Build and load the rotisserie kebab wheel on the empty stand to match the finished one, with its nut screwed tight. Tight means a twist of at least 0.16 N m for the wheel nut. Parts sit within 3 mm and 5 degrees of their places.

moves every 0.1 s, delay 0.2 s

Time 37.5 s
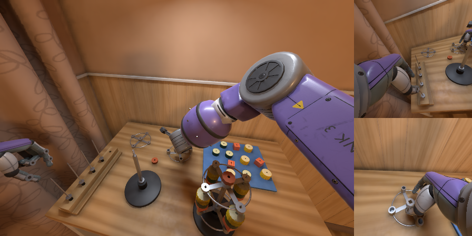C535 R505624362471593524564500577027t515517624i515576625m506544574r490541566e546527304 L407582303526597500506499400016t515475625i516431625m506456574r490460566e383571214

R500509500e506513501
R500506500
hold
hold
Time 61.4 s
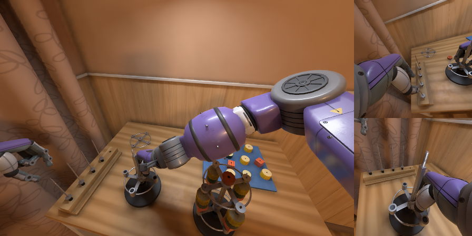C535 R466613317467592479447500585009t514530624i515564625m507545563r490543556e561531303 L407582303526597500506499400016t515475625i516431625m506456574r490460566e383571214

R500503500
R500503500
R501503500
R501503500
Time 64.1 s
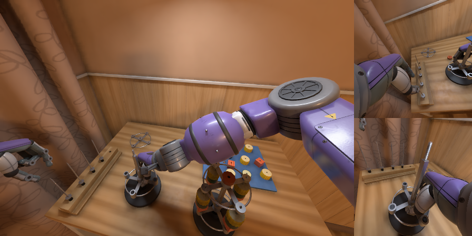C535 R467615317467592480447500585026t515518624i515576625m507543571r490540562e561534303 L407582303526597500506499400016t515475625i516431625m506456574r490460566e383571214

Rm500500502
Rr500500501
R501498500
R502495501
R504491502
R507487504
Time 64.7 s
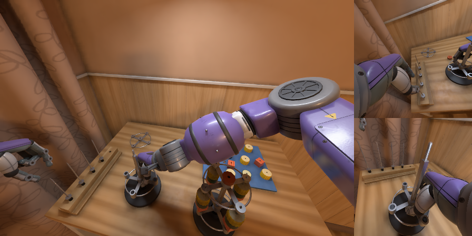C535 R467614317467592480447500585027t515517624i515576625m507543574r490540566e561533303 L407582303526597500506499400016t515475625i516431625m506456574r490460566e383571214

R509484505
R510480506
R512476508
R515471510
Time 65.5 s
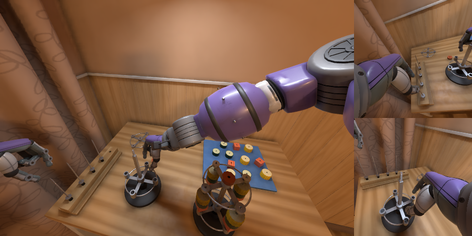C535 R477596324467592480447500585027t515517624i515576625m507543574r490540566e568511297 L407582303526597500505499400016t515475625i516431625m506456574r490460566e383571214

R521472515500500499500e502468483
R523475516e517488488
R525480515500500499500
R528481515501500498500
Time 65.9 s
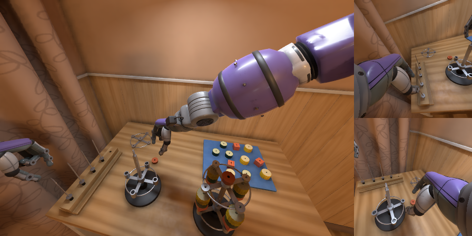C535 R486584331468593480447500585027t515517624i515576625m507543574r490540566e572499291 L407583303526597500505499400016t515475625i516431625m506456574r490460566e383571214

R531490515501500497500
R531495517502500497500e529521495
R530500517502500497500e525523496
R531502516502500496500e522523496
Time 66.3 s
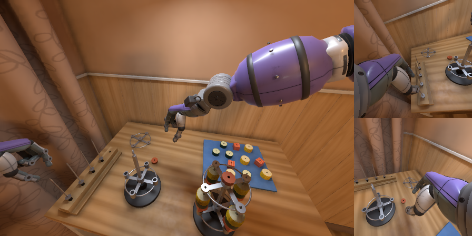C535 R499577337470594482447500585027t515517624i515576625m507543574r490540566e586505287 L407582303526597500505499400016t515475625i516431625m506456574r490460566e383571214

R530502514502500497500
R526504512501500497500
R522501510502500497500
R518502508
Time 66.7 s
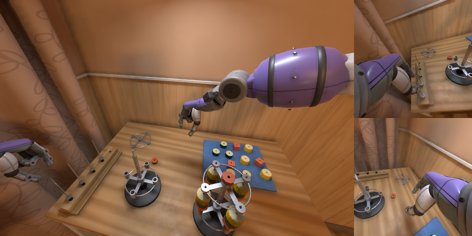C535 R512578344475595484447500585027t515517624i515576625m507543574r490540566e594513285 L407582303526597500506499400016t515475625i516431625m506456574r490460566e383571214

R515502506501500499500
R511502504
R507502503500501499500
R503501502
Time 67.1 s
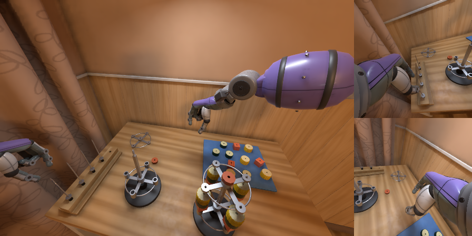C535 R520579347477596486447500585027t515517624i515576625m507543574r490540566e597515284 L407582303526597500506499400016t515475625i516431625m506456574r490460566e383571214

hold
hold
hold
Rt500498501i501503501m499500502
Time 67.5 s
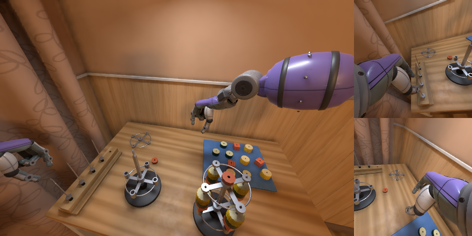C535 R521579348478597486448500585027t515517624i515576625m507543574r490540566e597516284 L407582303526597500506499400016t515475625i516431625m506456574r490460566e383571214

Rt500490502i502512502m499503518
Rt500480501i504520501m498519539
Rt500476498i505520499m500552545
Rt500481497i506517497m501554530
Ri505510498m502536510
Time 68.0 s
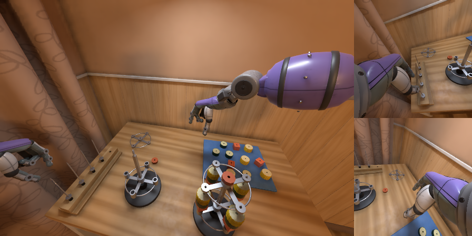C535 R521579348478597486448500585066t515498625i519596627m504564616r490540566e597515284 L407582303526597500506499400016t515475625i516431625m506456574r490460566e383571214

Rm501519500
hold
Lt500497500i500501500
L500503500500500502500t500495500i500504500
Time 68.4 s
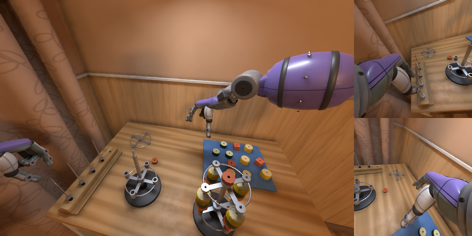C535 R521579348478597486448500585096t515488623i524604625m506605626r490540566e597515284 L407582303526597500505499400016t515475625i516431625m506456574r490460566e383571214

L500506499500500504500
L501512499500501506500i500501500
L502518500501501507500t501489497i501509498m500500499r500500499
L502523500501500505500t500499500i500501500m500500501r501500500
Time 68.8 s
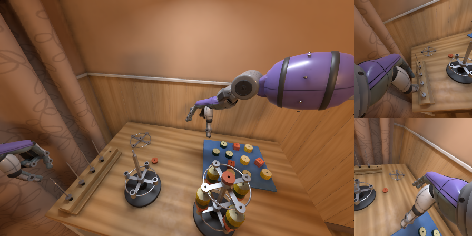C535 R521579348478597486448500585096t515488623i524604625m506606625r490540566e597515284 L407585303520598500505499400010t515471625i516434625m506456574r490460566e383571213

L501526499t500493498i500507498m500500499r500500499
L500524499500500501500t499505501i499498501m500500501r500500501
L500522499
L500518500
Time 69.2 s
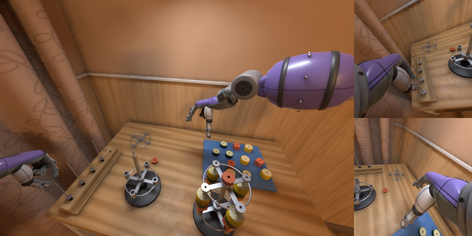C535 R521579348478597486448500585096t515488623i524604625m506606625r490540566e597515284 L407595303516599501505500400002t515465623i516440624m506456573r490460566e386574210

L500513500
L500507500
hold
hold
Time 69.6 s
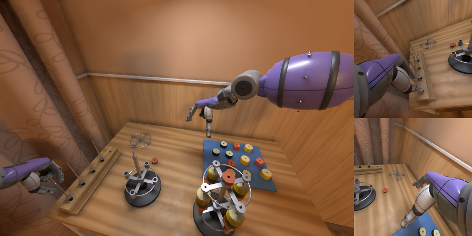C535 R521579348478597486448500585096t515488623i524604625m506606625r490540566e597515284 L407601303515599501505500400008t515470624i516437626m506456574r490460566e387576208

Lt500498500i500502500
Lt500495500i500505500
Lt500495500i500505500
Lt500495500i500506500
Lt500496500i501506500
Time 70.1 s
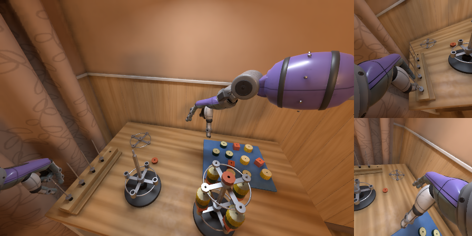C535 R521579348478597486448500585096t515488623i524604625m506606625r490540566e597515284 L407601303516599501505500400004t515467624i516440626m506456574r490460566e387576208

Lt500496500i501506500
Lt500496500i501505499
Lt500498500i500503499
Lt501495498i501506498m500500499r500500499
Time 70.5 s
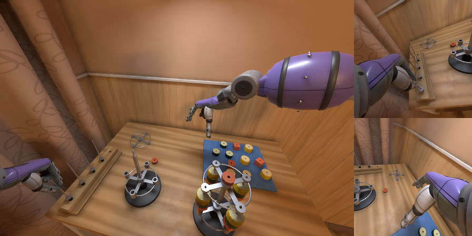C535 R521579348478597486448500585096t515488623i524604625m506606625r490540566e597515284 L407601303516599501505500400000t515462625i516446626m506456574r490460566e387576208

Lt501491497i501510497m500500497r500500497
Lt501490496i502511496
Lt501490496i502511496m500500497r500500497
Lt501493498i501507498m500500497r500500497
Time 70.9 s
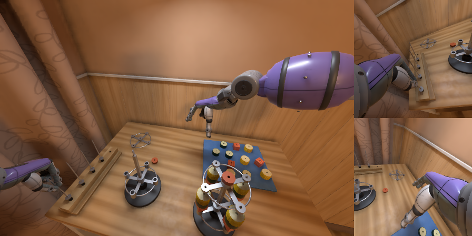C535 R521579348478597486448500585096t515488623i524604625m506606625r490540566e597515284 L407601303516599501505500400000t515461624i517448626m506456572r490460564e387577208

Lm500500497r500500497
Li501505498m501500497r500500497
Lt500493498i501507498m501500497r500500497
L499497501t500492498m500500497
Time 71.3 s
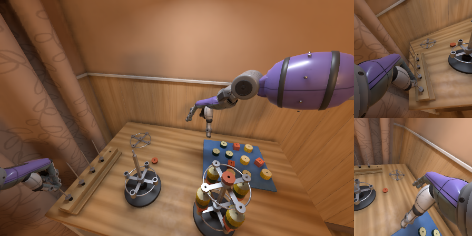C535 R521579348478597486448500585096t515488623i524604625m506606625r490540566e597515284 L407601303516599501505500400000t515459624i517452625m506456569r490460560e387577208

L499493501m500500497r500499498
L500487500t501491497i501507497m500500497
L501482500t501490497m500499498r500499499
L500482500i501507497r500499499
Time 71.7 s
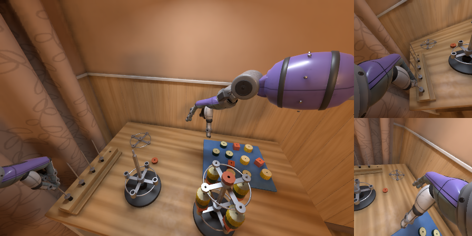C535 R521579348478597486448500585096t515488623i524604625m506606625r490540566e597515284 L407599303516599501505500400000t515460624i517453624m506456565r490459558e387576208

L500484500t501489497
L500487500t501496499i500497501m500501502r500500501
L500491500i499496501m500501505r500501504
L500495500t501497500i499496502m500501507r500501506
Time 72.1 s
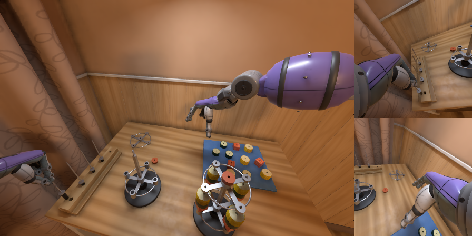C535 R521579348478597486448500585096t515488623i524604625m506606625r490540566e597515284 L407591303516599501505500400000t514461625i518454624m506455564r490458557e385573211

Lt501497500m500501506r500501506
Lt501495499i500501500m500500504
Lt502488495i502510496m500500498r500500499
Lt502488496r500500497
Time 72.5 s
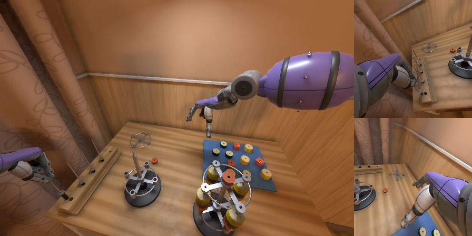C535 R521579348478597486448500585096t515488623i524604625m506606625r490540566e597515284 L407590303516599501505500400000t514458625i517449625m506457572r490459564e384573211

hold
L500498500t501494498i500505498m500501500r499500500
L500495500t501504499i499495500m500500503r500500503
L500494500t501513500i498487500m500500505r500500504
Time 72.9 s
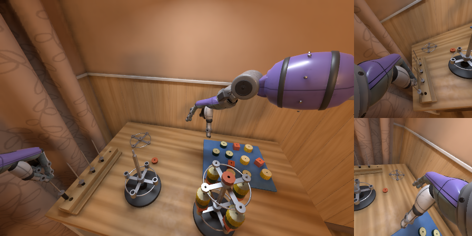C535 R521579348478597486448500585096t515488623i524604625m506606625r490540566e597515284 L407590303516599501505500400000t514457624i517450625m506457569r490459561e384573212

L500494500t501513500i498486500r500500504
L500495500
hold
L498499500
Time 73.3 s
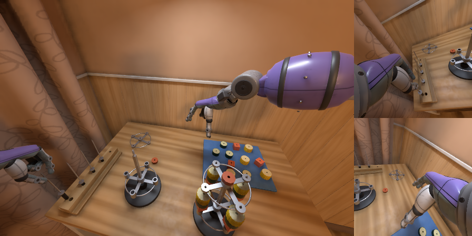C535 R521579348478597486448500585096t515488623i524604625m506606625r490540566e597515284 L407587303515599501505500400008t515469624i515437625m506457574r490459566e383572212

L497500500
L495500501
L494500501
L493503501
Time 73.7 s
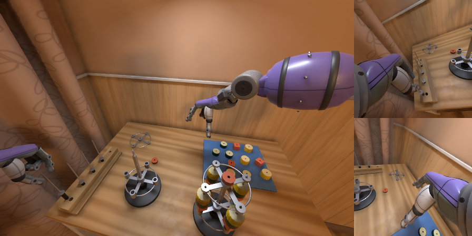C535 R521579348478597486448500585096t515488623i524604625m506606625r490540566e597515284 L406587303516599501505500400009t515471624i515435625m506457574r490459566e383572212

L494506501
L496508500
L499510500
L500511500
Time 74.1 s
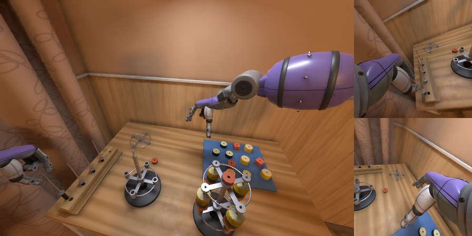C535 R521579348478597486448500585096t515488623i524604625m506606625r490540566e597515284 L403589303516599501505500400010t515471624i515435625m506457574r490459566e384573212

L500510500
L500509500
L500507500
L500505500
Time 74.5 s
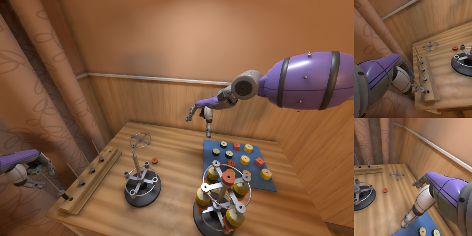C535 R521579348478597486448500585096t515488623i524604625m506606625r490540566e597515284 L403593303516599501505500400010t515471624i515435625m506457574r490459566e385574210

L500504500
hold
L500501500
hold
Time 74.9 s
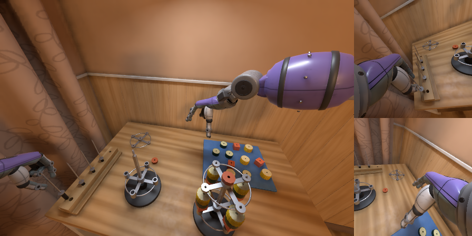C535 R521579348478597486448500585096t515488623i524604625m506606625r490540566e597515284 L403595303516599501505500400010t515471624i515435625m506457574r490459566e386575210

hold
L500500501t500499500i500501500
L501500502t500496500i500504500
hold
Lt500496500i501504500
Lt500497500i501504500
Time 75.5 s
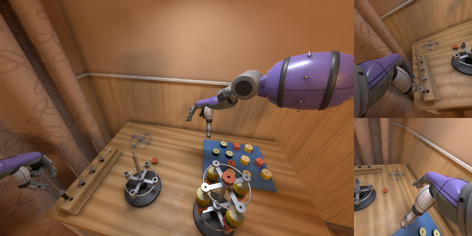C535 R521579348478597486448500585096t515488623i524604625m506606625r490540566e597515284 L403595304516599501505500400006t515468624i515438625m506457574r490459566e386575210

Lt500497500i501504500
Lt500497500i500504500
Lt500497500i500504500
Lt500497500i500504500
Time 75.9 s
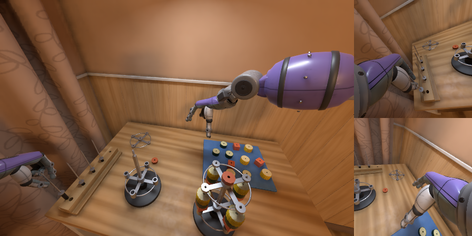C535 R521579348478597486448500585096t515488623i524604625m506606625r490540566e597515284 L403595304516599501505500400000t515464624i516442625m506457574r490459566e386575210

Lt499497500i500504500
Lt500497500i501504500
Lt500499499i500502499
Lt501494499i501507498m500500498r500500498
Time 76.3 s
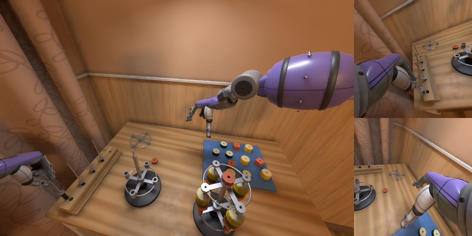C535 R521579348478597486448500585096t515488623i524604625m506606625r490540566e597515284 L403595304516599501505500400000t515462624i516446626m506457574r490459566e386575210

Lt500496499i500505499m500500497r500500497
Lm500500497
Lt500498499m500500497r500500497
Lt501494499i501505498m500500497r500500497
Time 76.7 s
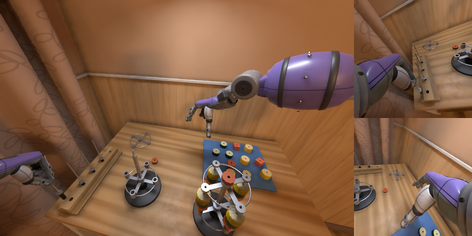C535 R521579348478597486448500585096t515488623i524604625m506606625r490540566e597515284 L403595304516599501505500400000t515458624i517450625m506457572r490459564e386575210

hold
Lt500495499i500502499r500499499
Lt500497500i499498501m500500501r500500501
Li499497501m500500503r500500503
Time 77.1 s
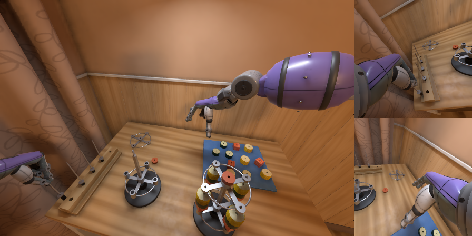C535 R521579348478597486448500585096t515488623i524604625m506606625r490540566e597515284 L403595304516599501505500400000t515460625i517453624m506457568r490459561e386575210

Lm500500504r500501504
Lt501496499i500501500m500500504
Lt501493498i501505498m500500501r500500501
Lt501491497i501508497m500500498r500499498
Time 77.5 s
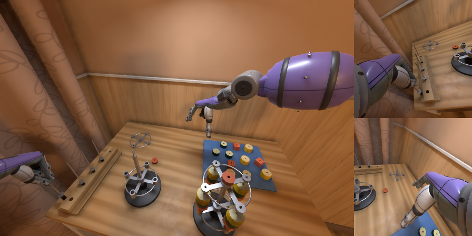C535 R521579348478597486448500585096t515488623i524604625m506606625r490540566e597515284 L403595304516599501505500400000t514458625i517449625m506457572r490460564e386575210

Lt501490497i501509497m500500497r500500497
Lt502489496i502510496m500500497r500500497
Lt502491497i502509497m500500497r500500497
Lt502493498i501507498m500500497r500500497
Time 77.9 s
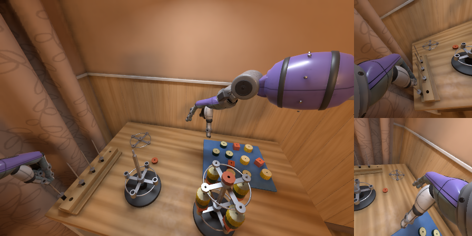C535 R521579348478597486448500585096t515488623i524604625m506606625r490540566e597515284 L403595304516599501505500400000t514456624i517449625m506457570r490459562e386575210

Lt502492497i501508497m500500497r500499497
Lt501498499i500502499m500499499r500499499
Lt501500500i499499501m500500503r500500503
Lm500500505r500501505
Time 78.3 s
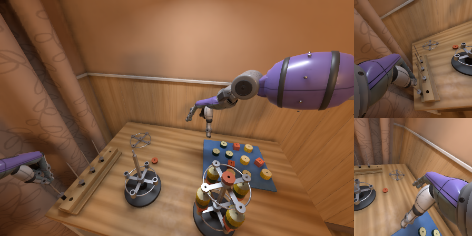C535 R521579348478597486448500585096t515488623i524604625m506606625r490540566e597515284 L403595304516599501505500400000t514458625i517451625m506457567r490459559e386575210

Lt501495499i500502500m500500505r500501505
Lt502487496i502511496m500500499r500500499
L500498500t502490497i502510497m500500498r500499498
L499496500t502499498i500501499m499500500r501500500
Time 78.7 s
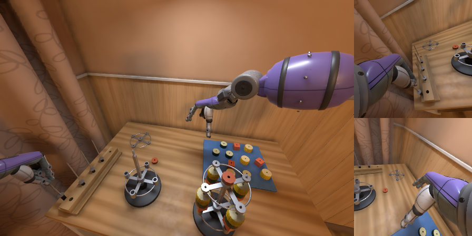C535 R521579348478597486448500585096t515488623i524604625m506606625r490540566e597515284 L403595304516599501505500400000t514458625i517449626m506456571r490460563e386575210

L499495500t502507499i498490501m500500504r500501504
L500496500t502509500i498487501m500500505r500501504
L501497500t501507500m500500503
hold
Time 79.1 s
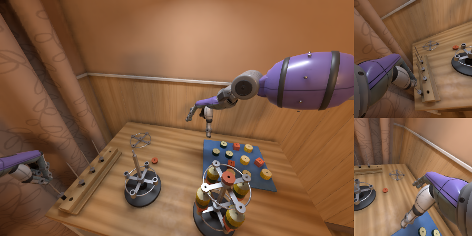C535 R521579348478597486448500585096t515488623i524604625m506606625r490540566e597515284 L403594304516599501505500400000t514462624i517449626m506457572r490460564e385574211

L499499500
L498500500i500499500
L497500501
L495500502
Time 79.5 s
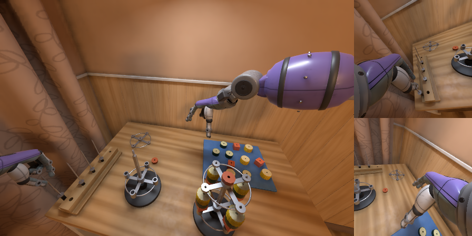C535 R521579348478597486448500585096t515488623i524604625m506606625r490540566e597515284 L403593304516599501505500400004t515467624i516439626m506456574r490460566e385574211

L493501502
L492502502
L493503501
L496506500
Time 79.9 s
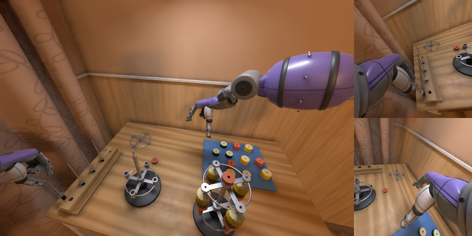C535 R521579348478597486448500585096t515488623i524604625m506606625r490540566e597515284 L401593304516599501505500400004t515467624i516439626m506456574r490460566e385574211

L498509500
L499510500
L500509500
L500509500
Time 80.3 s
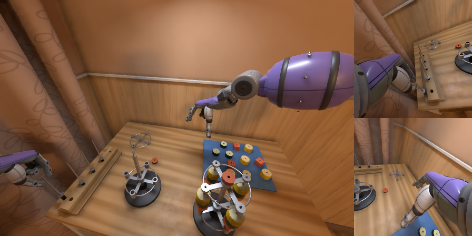C535 R521579348478597486448500585096t515488623i524604625m506606625r490540566e597515284 L399596305516599501505500400004t515467624i516439626m506456574r490460566e386575210

L500508500e500499497
L500506500
L500504500
L500503500
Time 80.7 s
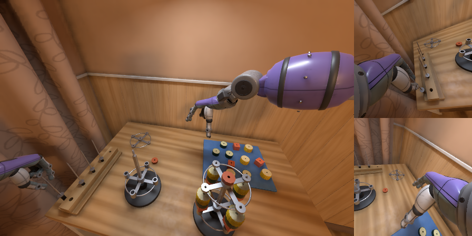C535 R521579348478597486448500585096t515488623i524604625m506606625r490540566e597515284 L399600305516599501505500400004t515467624i516439626m506456574r490460566e386575209

L500503499
hold
L500500500
hold
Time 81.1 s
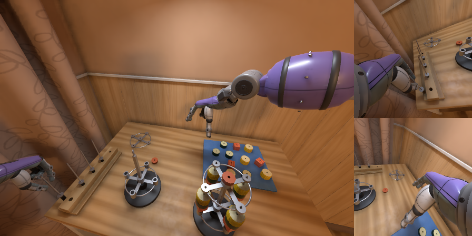C535 R521579348478597486448500585096t515488623i524604625m506606625r490540566e597515283 L399601304516599501505500400004t515467624i516439626m506456574r490460566e386575208

hold
Lt500496500i500505500
hold
Lt500496500i501506500
Lt500496500i501506500
Lt500496500i501505499
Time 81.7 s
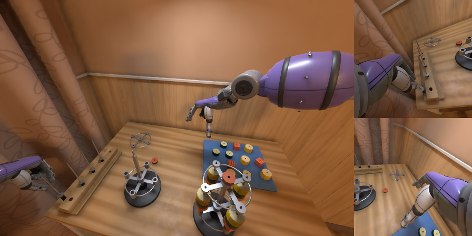C535 R521579348478597486448500585096t515488623i524604625m506606625r490540566e597515283 L399601304516599501505500400000t515464624i516443626m506456574r490460566e386575209

Lt500496500i500504499
Lt500497498i500505498
Lt501492497i502509497m500500497r500499498
Lt501491496i502512496r500500497
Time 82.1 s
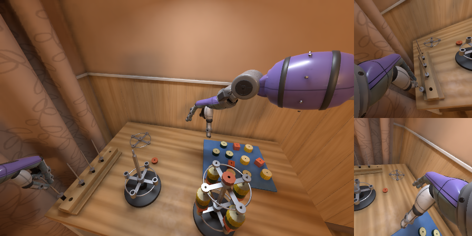C535 R521579348478597486448500585096t515488623i524604625m506606625r490540566e597515283 L399601304516599501505500400000t515462625i516446626m506456574r490460566e386575209

Li502510497m500500497r500500497
Lt501491497m500500497r500500497
Lm500500497r500500497
Li501509496m500500497r500500497
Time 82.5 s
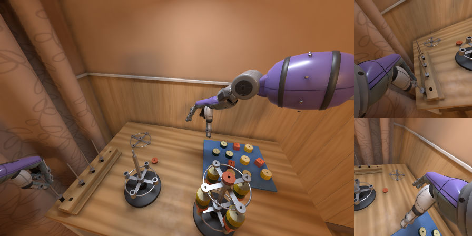C535 R521579348478597486448500585096t515488623i524604625m506606625r490540566e597515283 L399601304516599501505500400000t515461624i517448626m506456571r490460563e386575209

Lt501497499i500504498m500500497r500499497
Lt501498500i500503499m500500497
Lt501497499i500504498
Lt501496499i501506498m500499498r500499499
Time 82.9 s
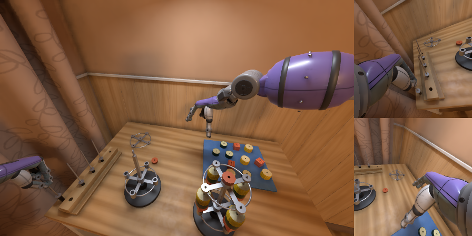C535 R521579348478597486448500585096t515488623i524604625m506606625r490540566e597515283 L399601304516599501505500400000t515458623i517451625m506456567r490459559e386575209

Lt501494498i501507497m500499498r500499498
Lt501493498
Li501507497m500500498r500499499
hold
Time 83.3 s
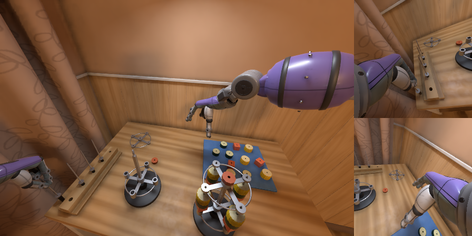C535 R521579348478597486448500585096t515488623i524604625m506606625r490540566e597515283 L399601304516599501505500400000t514459623i517452624m506455564r490458557e386575209

Lt502494498
hold
hold
Lm500499500
